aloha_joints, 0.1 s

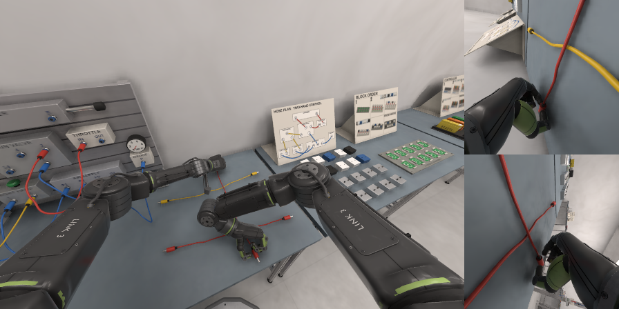R joints 77 -2 -118 86 98 -115 143, 282 -81 856, -64 -30 -71, 42 -91 1, 13, tips 17 27 106, 17 67 108, 7 43 74, -10 40 66, -21 39 59. L joints 70 19 -98 57 35 -18 -5, 702 87 853, 66 25 -71, -36 93 -1, 6, tips 17 -28 106, 19 -55 108, 6 -44 74, -10 -40 66, -21 -39 60. Torso joints 465. Base. Head 0 40. Camera 109 1 1443, 76 0 -65, 0 -100 0
[1.226, 0.329, -1.717, 1.000, 0.614, -0.315, -0.085, 0.06, 0.017, -0.028, 0.106, 0.019, -0.055, 0.108, 0.006, -0.044, 0.074, -0.010, -0.040, 0.066, -0.021, -0.039, 0.060, 1.350, -0.032, -2.053, 1.494, 1.706, -2.005, 2.493, 0.14, 0.017, 0.027, 0.106, 0.017, 0.067, 0.108, 0.007, 0.043, 0.074, -0.010, 0.040, 0.066, -0.021, 0.039, 0.059, 0.465, 0.000, 0.000, 0.000, -0.001, 0.700]

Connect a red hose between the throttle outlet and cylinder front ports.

[1.223, 0.329, -1.720, 0.996, 0.614, -0.313, -0.086, 0.01, 0.018, -0.033, 0.105, 0.020, -0.052, 0.106, 0.006, -0.044, 0.072, -0.010, -0.040, 0.064, -0.021, -0.039, 0.058, 1.343, -0.035, -2.057, 1.486, 1.700, -2.001, 2.490, 0.14, 0.017, 0.027, 0.107, 0.017, 0.067, 0.108, 0.007, 0.043, 0.074, -0.010, 0.040, 0.065, -0.022, 0.039, 0.059, 0.465, 0.000, 0.000, 0.000, 0.000, 0.700]
